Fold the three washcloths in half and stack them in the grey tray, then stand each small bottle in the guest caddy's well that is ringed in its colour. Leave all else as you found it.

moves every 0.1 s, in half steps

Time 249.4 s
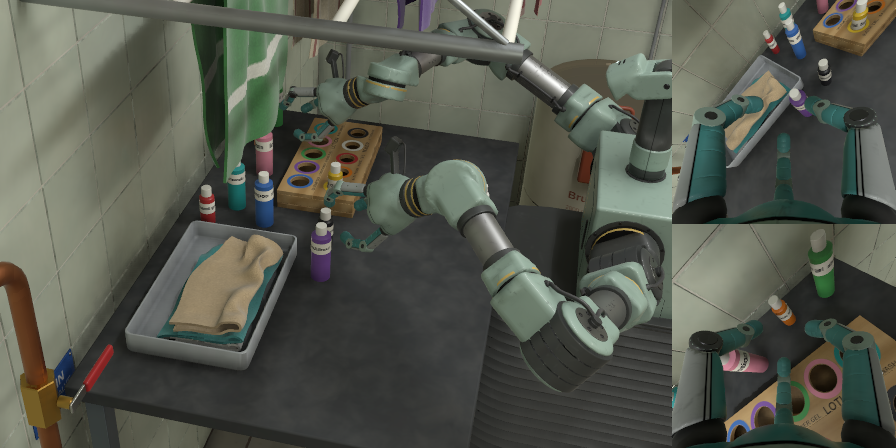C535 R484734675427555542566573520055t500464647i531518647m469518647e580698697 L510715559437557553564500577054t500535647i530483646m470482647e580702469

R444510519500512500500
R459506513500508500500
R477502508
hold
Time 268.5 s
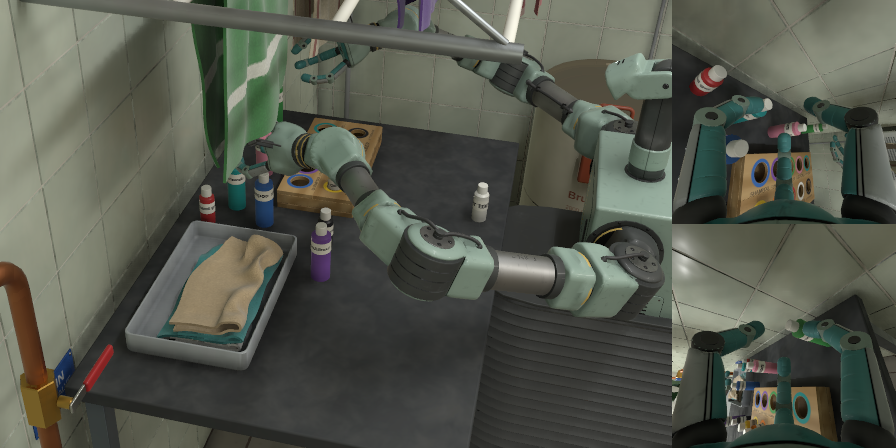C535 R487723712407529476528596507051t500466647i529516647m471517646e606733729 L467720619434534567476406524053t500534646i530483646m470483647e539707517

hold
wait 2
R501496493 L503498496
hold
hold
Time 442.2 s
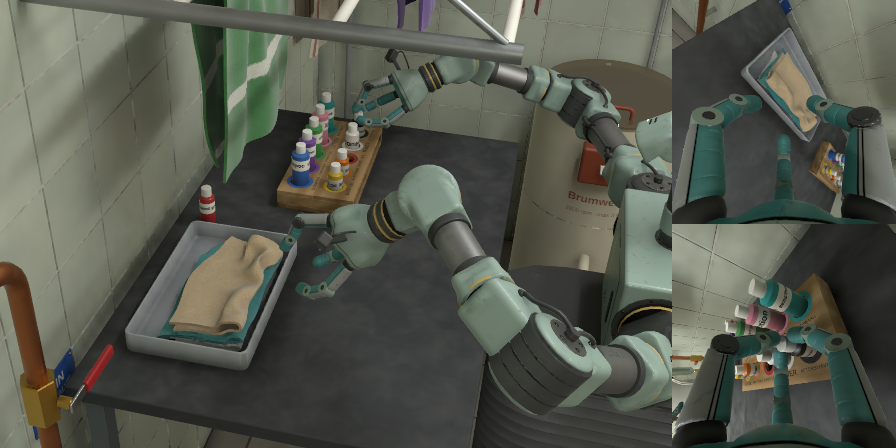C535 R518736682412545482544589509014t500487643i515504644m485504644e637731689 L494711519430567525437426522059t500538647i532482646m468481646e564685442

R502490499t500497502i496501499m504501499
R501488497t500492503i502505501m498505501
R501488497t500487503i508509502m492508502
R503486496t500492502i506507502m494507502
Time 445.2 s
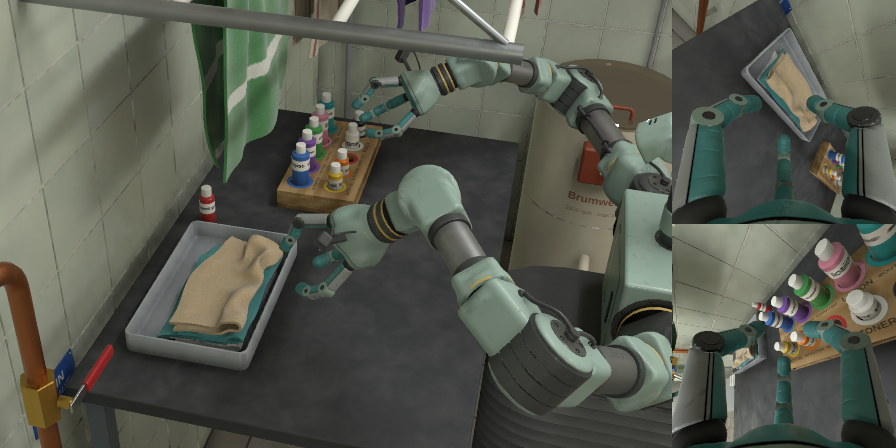C535 R519721648412544485544590508050t500467647i529517647m471517647e629722687 L494711519430567525437426522059t500538647i532482646m468481646e564685442

R468490404500502500500
R462494405500504500500
R457496407500504500500
R449498414500506500500e412472459
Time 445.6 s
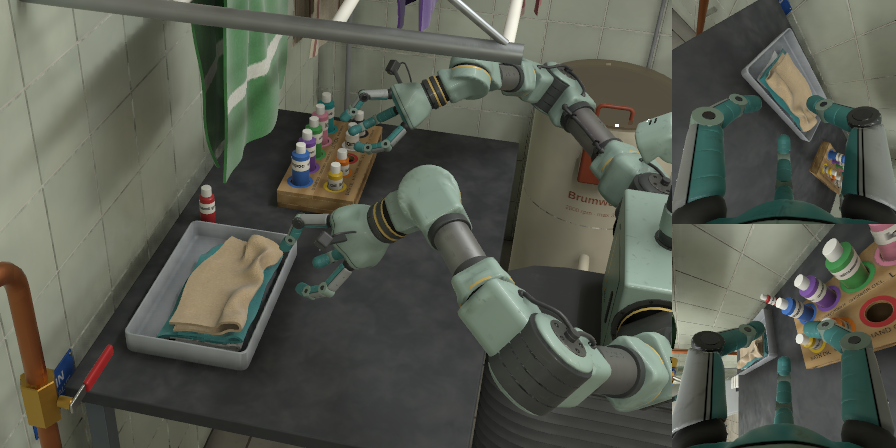C535 R513720633411544486544590507051t500466647i529517647m471517647e616719682 L494711519430567525437426522059t500538647i532482646m468481646e564685442

R441500421500506500500
R433500427500508500500
R427504433
R421504438501506502500
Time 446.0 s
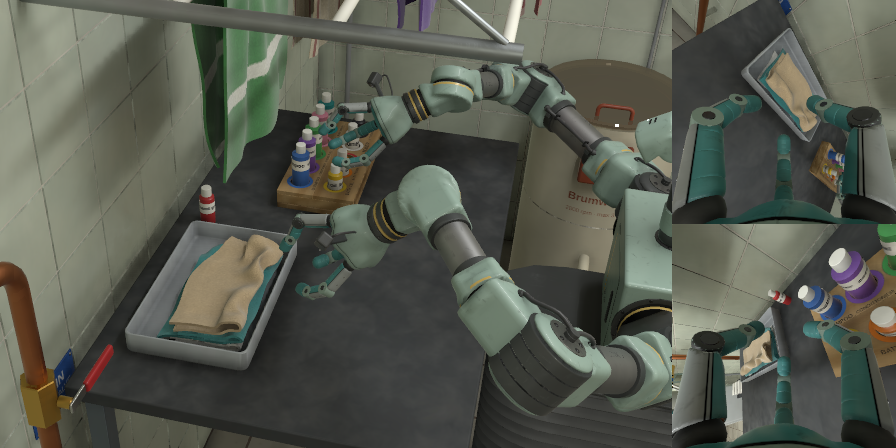C535 R503720621411545489544589505051t500466647i529517647m471517647e602715675 L494711519430567525437426521059t500538647i532482646m468481646e564685441

R418506445501506502500
R415508448501508502500
R413508454500508500500
R411510462
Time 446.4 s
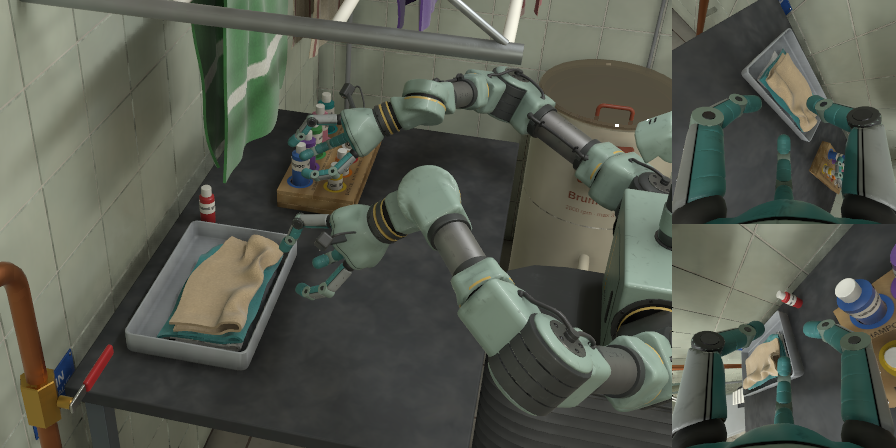C535 R489722613411545493544590504051t500466647i529517647m471517647e589714665 L494711519430567525436426521059t500538647i532482646m468481646e564685441

R409512470498506501500
R405514481
R405516488
R404518495501504502500
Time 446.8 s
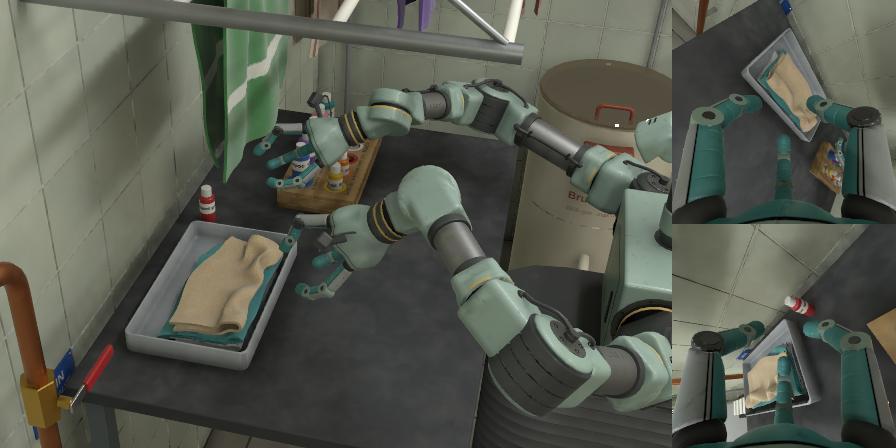C535 R474724609411545495545589503051t500466647i529517647m471517647e579716655 L494711519430567525437426521059t500538647i532482646m468481646e564685441

R407518500
R410520506
R419516510
R434514513501502502500
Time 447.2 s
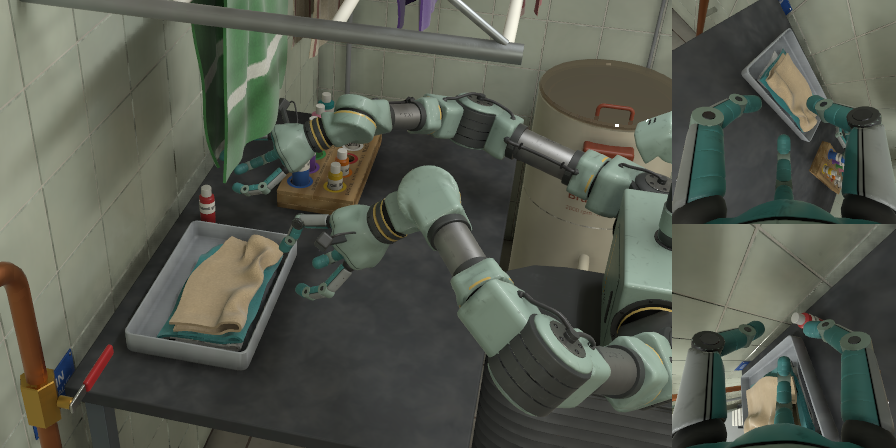C535 R459728609411545496545589502051t500466647i529517647m471517647e571719645 L494711519430567525437426521059t500538647i532482646m468481646e564685441

R454510511
R474504507
R488502504498502501500
hold
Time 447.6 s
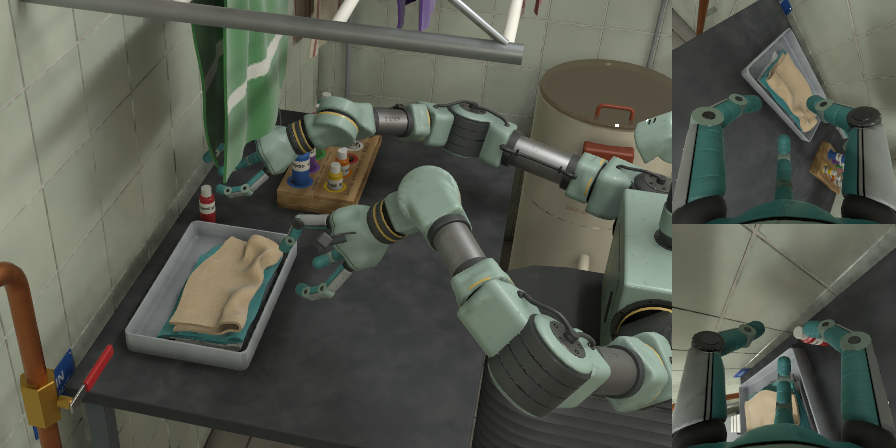C535 R453729611410544497544590502051t500466647i529517647m471517647e568720640 L494711519430567525437426521059t500538647i532482646m468481646e564685441

R501498502
hold
hold
R500500500
R496502500
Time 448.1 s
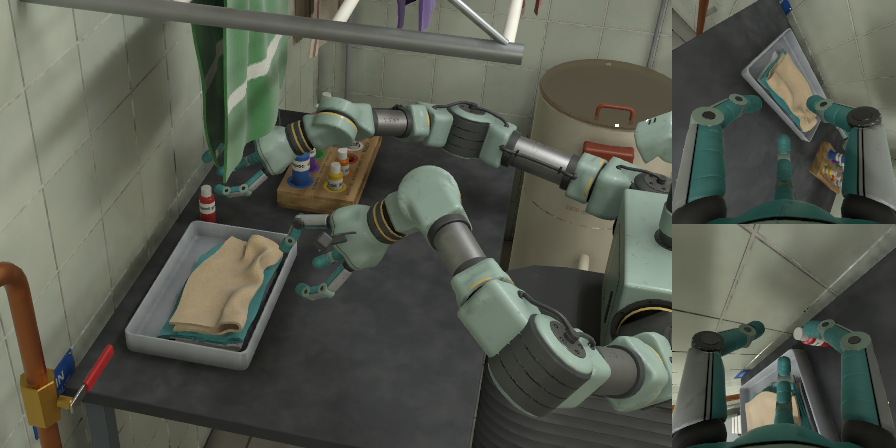C535 R452730611410544497544590501051t500466647i529517647m471517647e568721640 L494711519430567525437426521059t500538647i532482646m468481646e564685441

R489508501
R485514501
R481520503
R480524504501500502500
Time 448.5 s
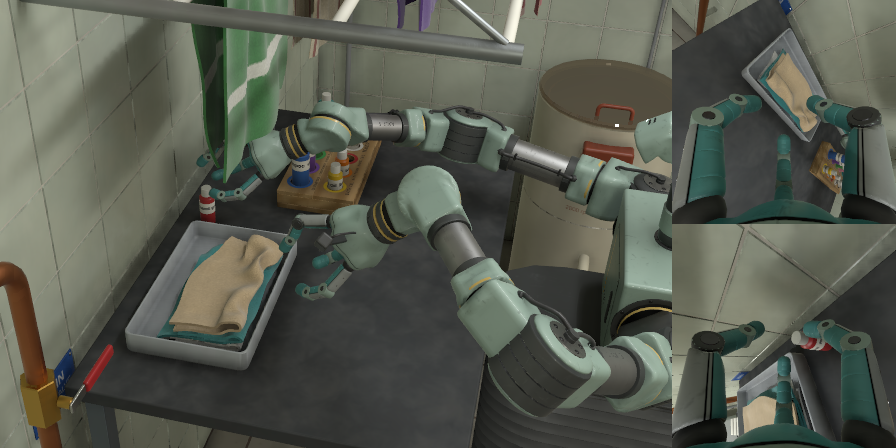C535 R449732611410544497544590501051t500466647i529517647m471517647e567722638 L494711519430567525436426521059t500538647i532482646m468481646e564685441

R481524503 L503496501
R485524501
R488520499
R494516501
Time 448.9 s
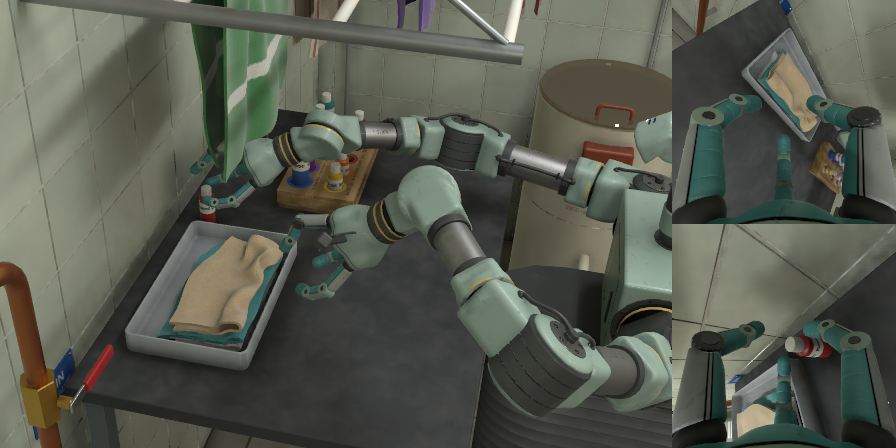C535 R446737611410544497544590502051t500466647i529517647m471517647e565725635 L494711519430567525436426521059t500538647i532482646m468481646e564685441

hold
R500502500
hold
hold
